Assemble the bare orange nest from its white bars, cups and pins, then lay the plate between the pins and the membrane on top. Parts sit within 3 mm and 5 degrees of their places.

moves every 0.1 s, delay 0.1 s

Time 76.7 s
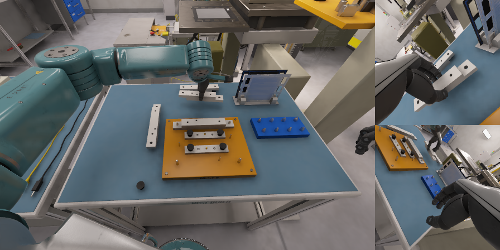C550 R606572289498600503454496589029t515525624i523568625m506569625e633533198 L515590365501600502483502401025t515473624i524433625m507433625e439539320 E518550

L520487460500534500500e486495499
L521489456500534500500e491496499
L522492455499534500500e496497500
L523495456499534499500e500499500
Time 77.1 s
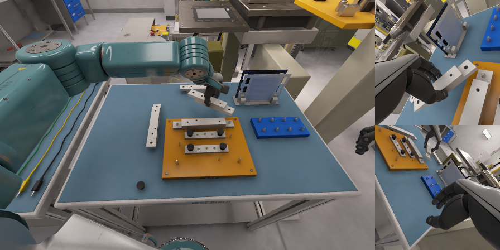C550 R606572289498600503454496589029t515525624i523568625m506569625e633533198 L524584347501600502438502421025t515473624i524433625m507433625e435537320 E518550

L524497457499535499500
L523498456499535500500
L521502457499534500500
L519506461499533499500
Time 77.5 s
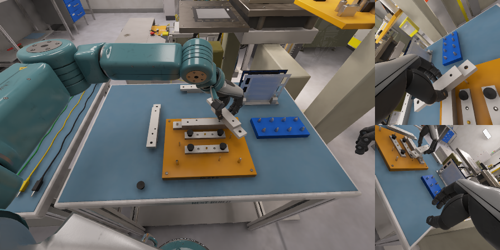C550 R606572289498600503454496589029t515525624i523568625m506569625e633533198 L533584331502600500410502456025t515473624i524433625m507433625e437537320 E518550

L513511473499526499500
L508514486500518499500
L503510495500509500500t503483495
hold
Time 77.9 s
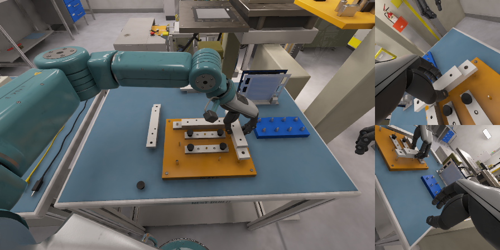C550 R606572289498600503454496589029t515525624i523568625m506569625e633533198 L539588318503600499400503495025t515473624i524433625m507433625e441541320 E518550

L500500500
hold
hold
L500501500499501500500
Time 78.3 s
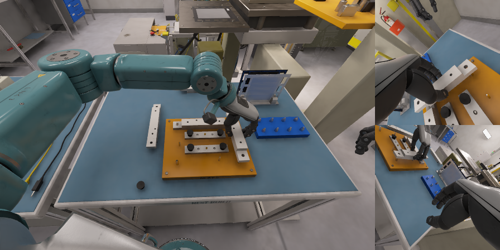C550 R606572289498600503454496589029t515525624i523568625m506569625e633533198 L539589318502600499400502496025t516473624i524433625m507433625e441541320 E518550

L500503500
L500505500499501499500
L500506499e499500500
L499506499500500500500
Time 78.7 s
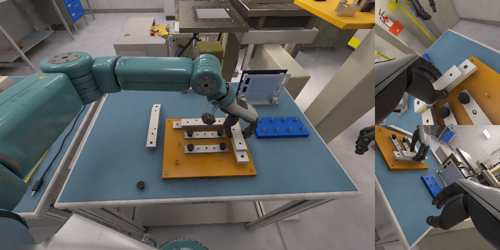C550 R606572289498600503454496589029t515525624i523568625m506569625e633533198 L539591318503600498400503497025t516473624i524433625m507433625e441542319 E518550

L500506499
L500508499
L500507498
hold
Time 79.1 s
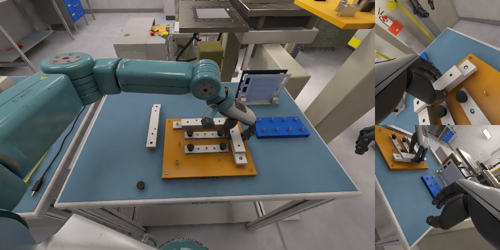C550 R606572289498600503454496589029t515525624i523568625m506569625e633533198 L539593318503600498400503497025t516472624i524433625m507433625e441543319 E518550

hold
L500500499
hold
hold
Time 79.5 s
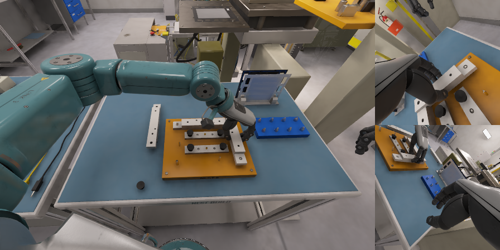C550 R606572289498600503454496589029t515525624i523568625m506569625e633533198 L539594318503600498400503497025t516472624i524433625m507433625e441543319 E518550

L500502499501500500500
L500505499502500500500
L500506499
L500505499
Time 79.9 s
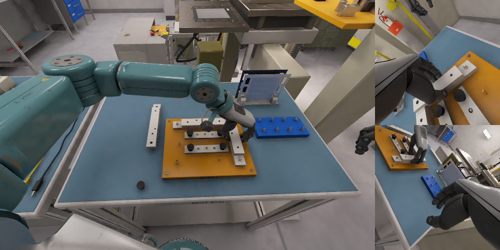C550 R606572289498600503454496589029t515525624i523568625m506569625e633533198 L539595318503600500400503497025t516472624i524433625m507433625e441544319 E518550

L500504499
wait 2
L500501500t501492498i499505499m499504499
Lt500499500i500500501m500500501
Lt500501500i500499500m500499500
Lt500501500i500498500m500498500
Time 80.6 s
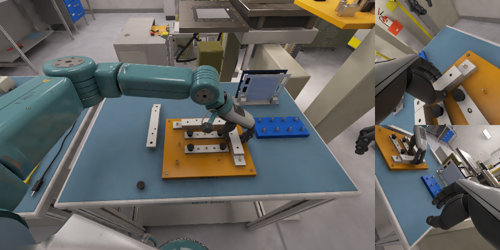C550 R606572289498600503454496589029t515525624i523568625m506569625e633533198 L539596318503600500400503497027t515474624i524432626m507432625e441545319 E518550

L500500500t500502499i500498499m500498499
L500499500t500502500i500497500m500497500
L500495500t500505500i500496500m500496500
L499490500
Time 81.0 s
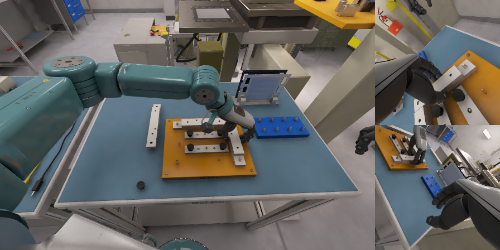C550 R606572289498600503454496589029t515525624i523568625m506569625e633533198 L539596318503600500400503497032t515476624i524429625m506429625e441545319 E518550

L495477501
L488465504
L471465509
L454473515
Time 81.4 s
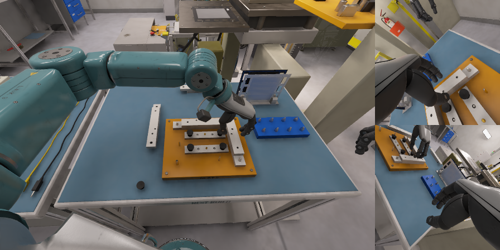C550 R605572289498600503454496589029t515525624i523568625m506569625e633533198 L532583320503600500400503497038t515480624i524427626m506427625e435539319 E518550

L443484518e448491490
L439494519e446495485
L439501519e449500481
L440506520500500501500
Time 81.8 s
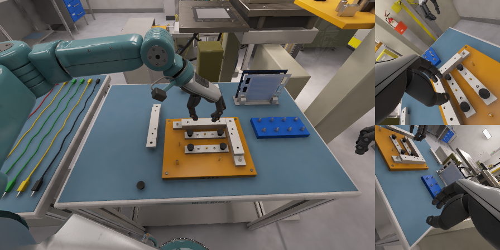C550 R605572289498600503454496589029t515525624i523568625m506569625e633533198 L507579328503600500400503497038t515480624i524427626m506427625e412537313 E518550

L440511520
L441514518499499501500
L443518518
L447522518
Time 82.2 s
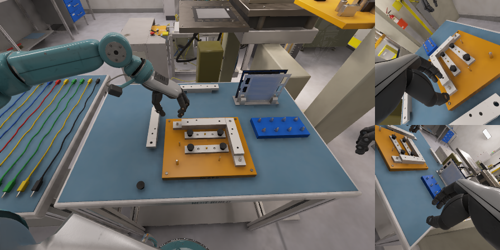C550 R606572289498600503454496589029t515525624i523568625m506569625e633533198 L482585336503600500400503496038t515480624i524427626m506427625e395539302 E518550

L461524514500500501500
L476523508
L489515504
hold
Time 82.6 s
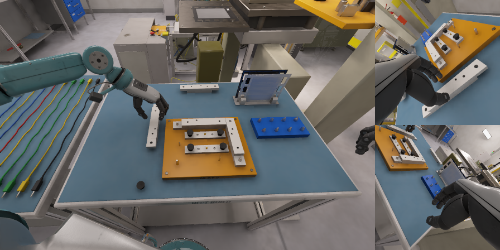C550 R606572289498600503454496589029t515525624i523568625m506569625e633533198 L470593340502600500400502496038t515480624i524427625m506427625e390541297 E518550

hold
hold
hold
L501508500e501498501
L502515499
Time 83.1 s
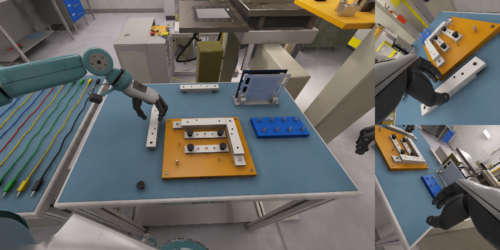C550 R605572289498600503454496589029t515525624i523568625m506569625e633533198 L470595340502600500400502496038t515480624i524427626m506427625e390541297 E518550

L502516500
L501514499
L501507500
hold
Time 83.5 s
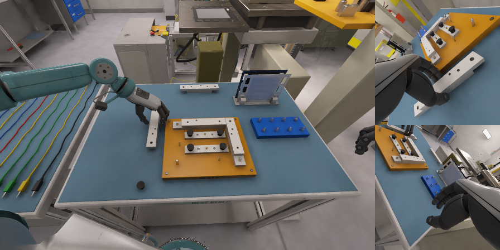C550 R606572289498600503454496589029t515525624i523568625m506569625e633533198 L471601340502600500400502496038t515480624i524427626m506427625e391543298 E518550

L500500500
hold
Lt500498500i500503500m500502500
Lt500495500i500505500m500504500
Li500505500m500504500
Lt500496500i500506500m500504500
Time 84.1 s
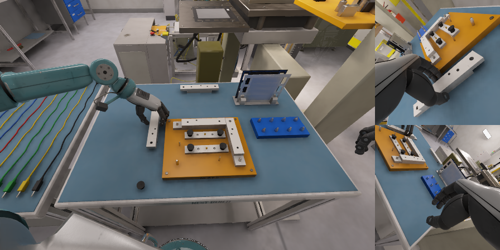C550 R606572289498600503454496589029t515525624i523568625m506569625e633533198 L471601340502600500400502496032t515477624i524430626m506429625e391543298 E518550

Lt500497500i500506500m500504500
Lt500500501i500501499m500504500
Lt500501500i500502499m500499500
L500499500t500493499i499505499m500502499
L500496500t501485496i499509498m500505498
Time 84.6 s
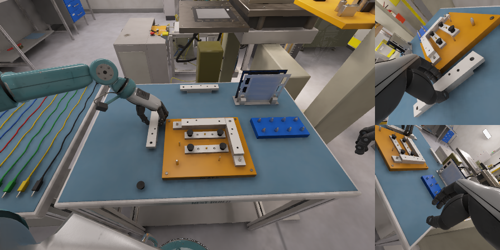C550 R606572289498600503454496589029t515525624i523568625m506569625e633533198 L471601340502600500400502496028t515476625i524433625m506433625e391543298 E518550

L500491501t501482495i498511497m499508497
L500487501t502483495
L501484500t502483495i498511497m500509497
L501483499
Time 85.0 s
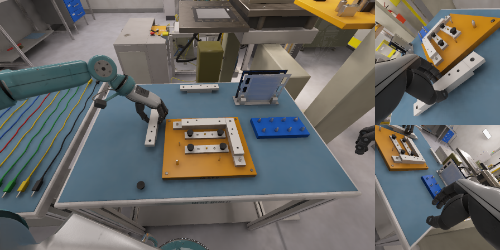C550 R606572289498600503454496589029t515525624i523568625m506569625e633533198 L471597340502600500400502496025t515474624i524434625m506433625e391542298 E518550

L500488500
hold
L500499500
hold
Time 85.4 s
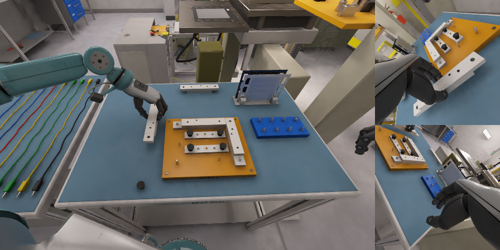C550 R606572289498600503454496589029t515525624i523568625m506569625e633533198 L471593340502600500400502496025t515474624i524435625m507434625e390541298 E518550

L501498499500498500500
L505492496500491500500
L511487491500483501500
L519485483500476501500
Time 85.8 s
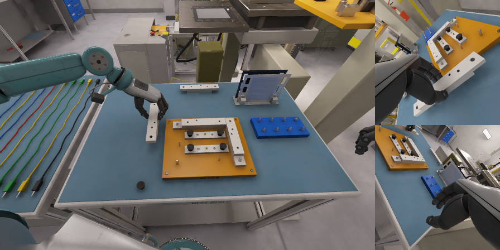C550 R606572289498600503454496589029t515525624i523568625m506569625e633533198 L472591339502600500401502487025t515474624i524435625m507434625e390540297 E518550

L527485476500472500500
L532486472500470500500
L535489470500470500500
L536492469500469499500e535509528
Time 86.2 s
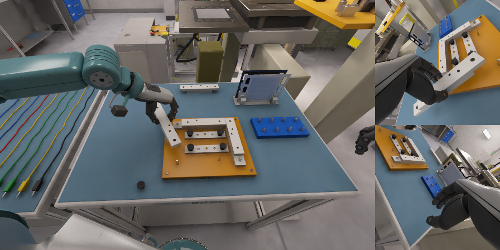C550 R606572289498600503454496589029t515525624i523568625m506569625e633533198 L486585327500600501417500444025t515474624i524435625m507434625e394538301 E518550

L539495467500466499500
L540497466500464499500e574507540
L541498465501464499500e591501536
L540500465500464500500e600494526
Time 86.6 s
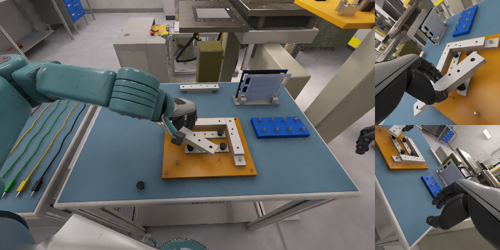C550 R605572289498600503454496589029t515525624i523568625m506569625e633533198 L503583312501600501455502411025t515474624i524435625m507434625e423541317 E518550

L538504467500464500500e601486512
L531508472500467501500e587484499
L520512481501475501500e559487494
L509512490501484500500e533492494
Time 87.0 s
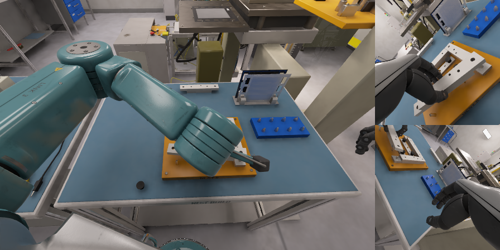C550 R605572289498600503454496589029t515525624i523568625m506569625e633533198 L516587301500600502499502400025t515474624i524435625m507434625e458536319 E518550

L503507497500492500500e513496497
hold
hold
hold
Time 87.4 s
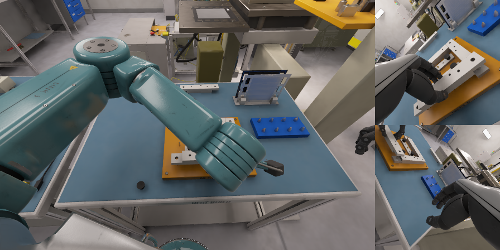C550 R606572289498600503454496589029t515525624i523568625m506569625e633533198 L517589300499600502507502400025t515474624i524435625m507434625e462535318 E518550

hold
hold
L501500499t503482495m499507498
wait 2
L500499500
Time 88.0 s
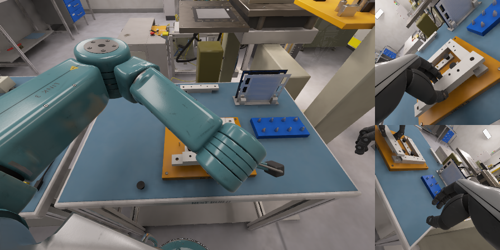C550 R606572289498600503454496589029t515525624i523568625m506569625e633533198 L517589299499600502506502400025t515474624i524435625m506434625e462536318 E518550

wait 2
L500500500500501500500
L499501500500502501500e500492500
Le501491500
hold
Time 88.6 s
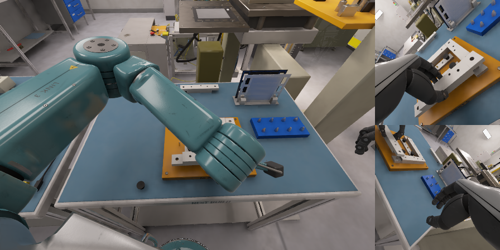C550 R606572289498600503454496589029t515525624i523568625m506569625e633533198 L517589300499600502505502400025t515474624i524435625m506434625e462533318 E518550

hold
hold
L500501501
L500504501501501501500e501494500
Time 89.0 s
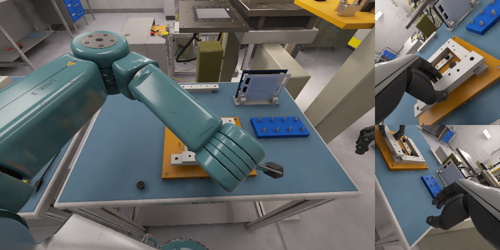C550 R605572289498600503454496589029t515525624i523568625m506569625e633533198 L517589299499600502505502400025t515474624i524435625m506434625e462533318 E518550

L499506501e503492499
L499506500e502493499
L499506500e501494500
L499505501e502494499
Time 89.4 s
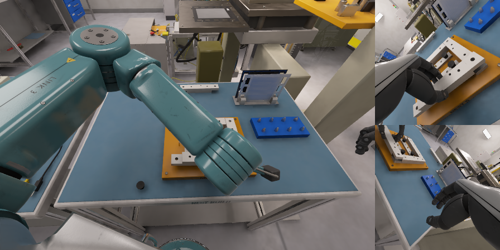C550 R605572289498600503454496589029t515525624i523568625m506569625e633533198 L516592300498600503504503400025t516474624i524435625m506434625e463531317 E518550

L499503500e500497500
Lt501483495i499511497e500498500
hold
hold
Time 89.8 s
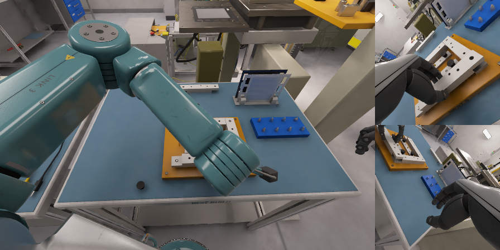C550 R605572289498600503454496589029t515525624i523568625m506569625e633533198 L516593300498600503504503400025t516474624i524435625m506434625e463529317 E518550

L500503500499500501500e502498499
L501506500e504496498
L501507500500500501500e505495498
L501506499e505495498
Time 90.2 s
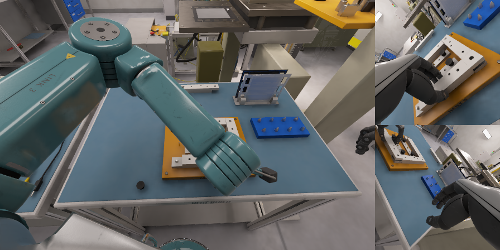C550 R606572289498600503454496589029t515525624i523568625m506569625e633533198 L517595300497600503504503400025t516474624i524435625m506434625e465528317 E518550

L500503500e502497499
Le500499500
hold
hold
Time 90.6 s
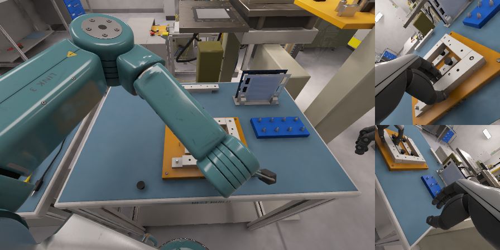C550 R605572289498600503454496589029t515525624i523568625m506569625e633533198 L517595300496600503504503400025t515474624i524435625m506434625e465527317 E518550

Lt500487497i499508498m500505498
L500500500t500495499i500503499m500502499
Lt500501500i500499500m500499500
Lt500501500i500499500m500499500
Lt500501500i500498500m500498500
L500499500t500502500i500498500m500497500
L500496500t500505500i500493500m500494500
L500490501
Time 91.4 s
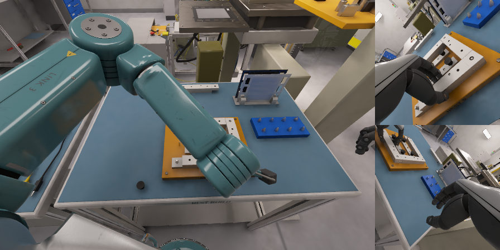C550 R605572289498600503454496589029t515525624i523568625m506569625e633533198 L517595300496600503504503400031t515478624i524432625m507431625e465527317 E518550

L500478508t500502500e493476499
L500468519e485463498
L500471538m500499500e474470500
L499481554501500499500
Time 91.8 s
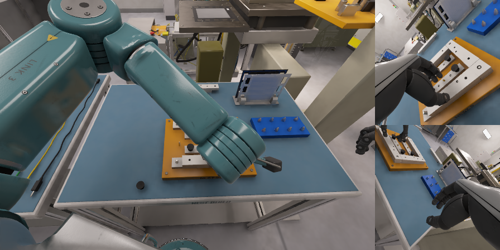C550 R605572289498600503454496589029t515525624i523568625m506569625e633533198 L517587304496600503504503400039t515481624i524426626m507427625e462518316 E518550

L499491564
L499496567501500499500
L499500566
L499503566502500499500
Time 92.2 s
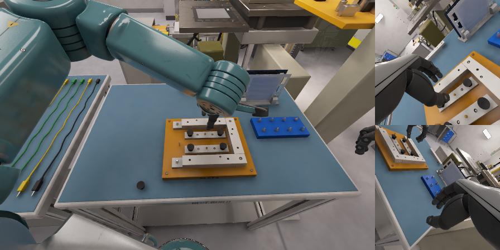C550 R606572289498600503454496589029t515525624i523568625m506569625e633533198 L516581333497600503504503400039t515480624i524426626m507426625e448517318 E518550

L499505566
L499507565
L499508565502500499500e506514502
L498510565e512513501
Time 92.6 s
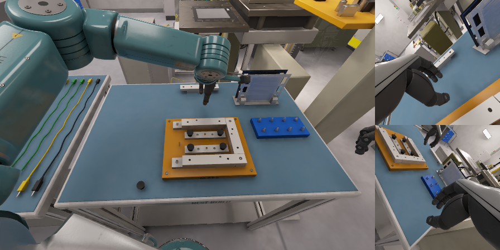C550 R606572289498600503454496589029t515525624i523568625m506569625e633533198 L516583361498600504504504400039t515480624i524426626m507426625e447522319 E518550

L499512564502500499500e519517500
L499514560e524521498
L500519546502500499500e525523497
L501521529e521519496
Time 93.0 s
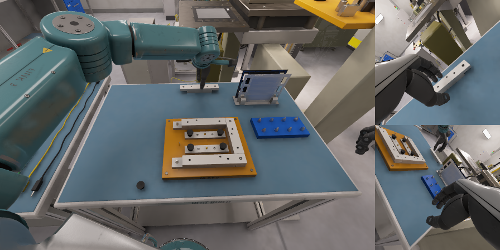C550 R606572289498600503454496589029t515525624i523568625m506569625e633533198 L515587384499600505504505400039t515480624i524426626m507426625e455528319 E518550

L502514513502500499500e512513498
L502506504e503505499
hold
hold
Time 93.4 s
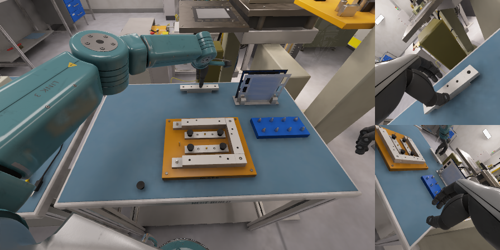C550 R605572289498600503454496589029t515525624i523568625m506569625e633533198 L515593393500600507504507400039t515480624i524426626m507426625e460533318 E518550

hold
hold
L499508499
L499516499
